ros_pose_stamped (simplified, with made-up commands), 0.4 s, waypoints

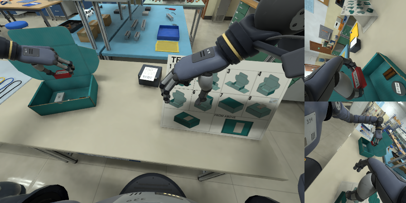R 331 -70 241, 0 0 -100, 14 99 -1, 66, tips 15 6 125, 23 87 125, 7 87 125, -10 40 66, -21 39 59. L 520 406 173, 41 3 -91, -26 96 -9, 56, tips 14 -10 124, 24 -81 126, 7 -82 125, -10 -42 56, -22 -42 51. Base. Head 2 50. Camera 127 3 474, 64 3 -77, 4 -100 0
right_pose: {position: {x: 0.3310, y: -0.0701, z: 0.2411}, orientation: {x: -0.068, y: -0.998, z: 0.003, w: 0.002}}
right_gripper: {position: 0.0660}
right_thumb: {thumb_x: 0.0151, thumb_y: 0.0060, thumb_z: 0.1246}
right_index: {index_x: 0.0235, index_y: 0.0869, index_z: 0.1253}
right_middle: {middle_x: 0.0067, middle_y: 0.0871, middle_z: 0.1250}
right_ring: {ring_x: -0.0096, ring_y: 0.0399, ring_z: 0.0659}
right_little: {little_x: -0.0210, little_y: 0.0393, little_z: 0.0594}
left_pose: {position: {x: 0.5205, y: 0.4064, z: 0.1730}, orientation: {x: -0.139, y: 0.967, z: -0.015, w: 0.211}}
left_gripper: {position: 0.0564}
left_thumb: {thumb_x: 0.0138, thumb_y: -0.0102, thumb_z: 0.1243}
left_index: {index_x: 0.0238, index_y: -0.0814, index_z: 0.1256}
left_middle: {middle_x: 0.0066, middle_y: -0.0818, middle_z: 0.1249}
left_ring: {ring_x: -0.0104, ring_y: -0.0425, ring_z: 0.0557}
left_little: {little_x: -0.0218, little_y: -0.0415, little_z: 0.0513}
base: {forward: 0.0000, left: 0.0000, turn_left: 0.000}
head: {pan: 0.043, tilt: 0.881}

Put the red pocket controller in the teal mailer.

right_pose: {position: {x: 0.3308, y: -0.0699, z: 0.2411}, orientation: {x: -0.068, y: -0.998, z: 0.002, w: 0.002}}
right_thumb: {thumb_x: 0.0151, thumb_y: 0.0060, thumb_z: 0.1242}
right_index: {index_x: 0.0238, index_y: 0.0874, index_z: 0.1256}
right_middle: {middle_x: 0.0067, middle_y: 0.0872, middle_z: 0.1250}
right_ring: {ring_x: -0.0097, ring_y: 0.0400, ring_z: 0.0657}
right_little: {little_x: -0.0216, little_y: 0.0393, little_z: 0.0596}
left_pose: {position: {x: 0.5605, y: 0.4134, z: 0.0934}, orientation: {x: -0.139, y: 0.967, z: -0.015, w: 0.211}}
left_gripper: {position: 0.0414}
left_thumb: {thumb_x: 0.0154, thumb_y: -0.0346, thumb_z: 0.1211}
left_index: {index_x: 0.0227, index_y: -0.0688, index_z: 0.1239}
left_middle: {middle_x: 0.0063, middle_y: -0.0710, middle_z: 0.1229}
left_ring: {ring_x: -0.0107, ring_y: -0.0428, ring_z: 0.0552}
left_little: {little_x: -0.0214, little_y: -0.0415, little_z: 0.0513}
base: {forward: 0.0000, left: 0.0000, turn_left: -0.001}
